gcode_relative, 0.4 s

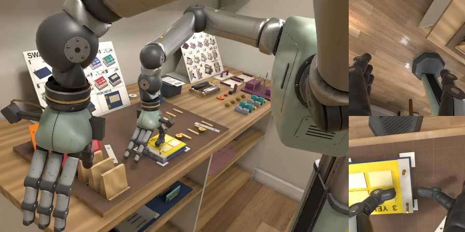R 449 -113 45, -16 6 -99, 46 89 -2, 37, tips 0 -28 129, 23 102 129, 0 26 131, -23 100 131. L 494 404 269, 0 0 -100, 0 -100 0, 126, tips 0 76 145, 23 -74 147, 0 -74 147, -23 -74 147. Base. Camera 307 786 610, 9 -90 -43, -98 -16 14

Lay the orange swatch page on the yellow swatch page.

T1 G91 G1 X0.4 Y0.4 Z38.8 A-2.4 B-7.1 C0.1 S37.2
